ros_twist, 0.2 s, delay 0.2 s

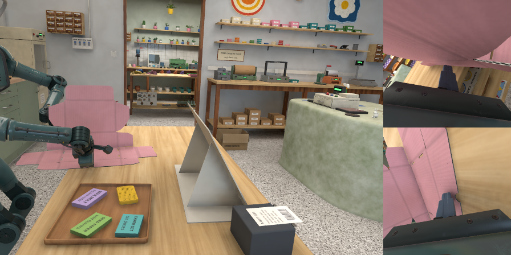R 495 -315 816, 13 70 -70, 0 -70 -71, 0. L 439 -67 863, 72 -62 -31, -53 -21 -82, 0. Base. Camera 523 -1438 1244, 31 92 -24, 95 -31 5

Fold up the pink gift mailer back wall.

right_twist: {linear: {x: 0.000, y: 0.000, z: 0.000}, angular: {x: 0.00, y: 0.00, z: 0.00}}
right_gripper: {position: 0.000}
left_twist: {linear: {x: 0.041, y: -0.109, z: 0.026}, angular: {x: 0.19, y: 0.19, z: 0.04}}
left_gripper: {position: 0.000}
cmd_vel: {linear: {x: 0.000, y: 0.000}, angular: {z: 0.00}}
